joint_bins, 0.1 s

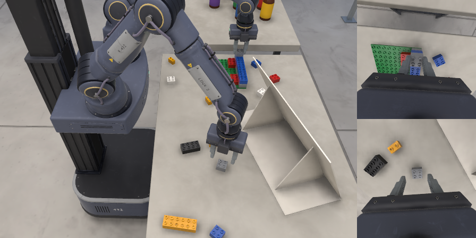R joints -6 38 -33 100 2 40 88, 453 -344 58, 0 1 -100, 94 -33 -1, 56. L joints 10 51 16 78 -40 59 -66, 566 217 64, 0 1 -100, 100 1 0, 30. Torso joints 454. Base. Camera 328 -894 851, -2 67 -75, 100 3 0

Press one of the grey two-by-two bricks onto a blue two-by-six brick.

128 128 128 128 128 128 128 131 128 128 128 128 128 128 128 1 128 128 128 128
